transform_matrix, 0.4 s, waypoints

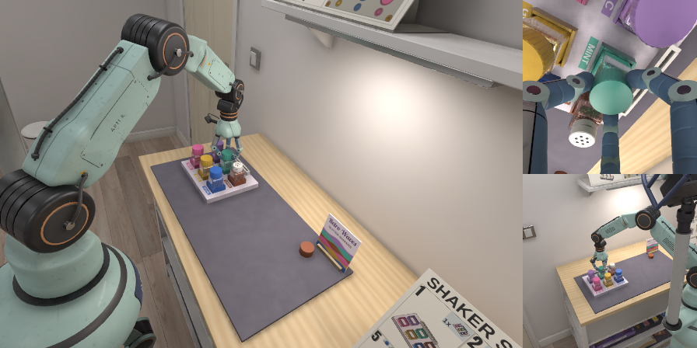R 510 295 104, 0 -1 -100, 100 -5 0, 37, tips 0 -26 146, 25 13 146, -22 14 146. Base. Camera 89 -485 685, 49 64 -60, 84 -54 10
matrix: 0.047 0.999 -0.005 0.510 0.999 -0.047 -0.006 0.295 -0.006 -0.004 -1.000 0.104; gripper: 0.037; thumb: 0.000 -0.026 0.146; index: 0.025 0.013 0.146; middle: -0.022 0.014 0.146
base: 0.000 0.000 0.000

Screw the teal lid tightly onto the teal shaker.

matrix: 0.800 0.600 -0.004 0.511 0.600 -0.800 -0.002 0.296 -0.004 -0.001 -1.000 0.104; gripper: 0.021; thumb: 0.000 -0.006 0.137; index: -0.003 0.000 0.132; middle: 0.003 -0.003 0.132
